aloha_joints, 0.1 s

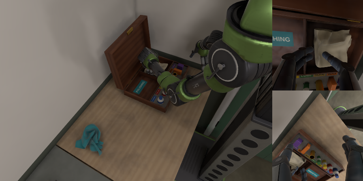R joints 1 -45 142 -26 -66 -137, 240 -270 157, 0 0 -100, -77 64 0, 126, tips 0 -75 145, 12 74 146, -12 74 146. L joints -36 21 65 44 -61 112, 496 -179 57, 0 -15 -99, 0 -99 15, 24, tips 0 21 146, 12 -20 147, -12 -20 147. Torso joints 746. Base. Camera 127 632 983, 33 -52 -79, -87 -49 -3
[-0.621, 0.367, 1.127, 0.773, -1.056, 1.952, 0.19, 0.000, 0.021, 0.146, 0.012, -0.020, 0.147, -0.012, -0.020, 0.147, 0.025, -0.793, 2.482, -0.454, -1.144, -2.399, 1.00, 0.000, -0.075, 0.145, 0.012, 0.074, 0.146, -0.012, 0.074, 0.146, 0.746, 0.000, 0.000, 0.000]

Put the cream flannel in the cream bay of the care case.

[-0.639, 0.379, 1.195, 0.647, -1.148, 2.071, 0.19, 0.000, 0.021, 0.145, 0.012, -0.020, 0.147, -0.012, -0.020, 0.147, 0.026, -0.793, 2.482, -0.454, -1.144, -2.400, 1.00, 0.000, -0.075, 0.145, 0.012, 0.074, 0.146, -0.012, 0.074, 0.146, 0.746, 0.000, 0.000, 0.000]
